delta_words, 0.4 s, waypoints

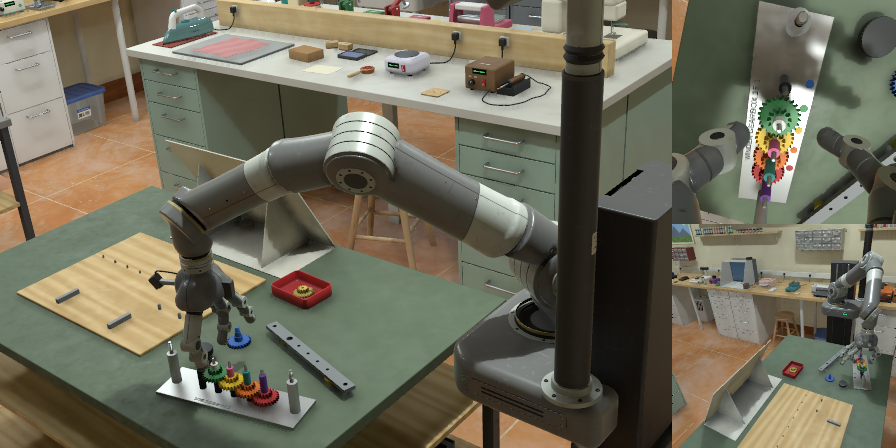R -312 933 1448, 0 100 1, 33 -1 94, 61, tips 0 -43 175, 30 111 168, 0 41 178, -30 110 168. Base. Camera 1042, -4 43 90, 100 8 0

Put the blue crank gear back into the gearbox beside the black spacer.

R right 9 up 31 away 72 ccw 1 open 2t500499500i500514489m500501500r500514489 B500500500
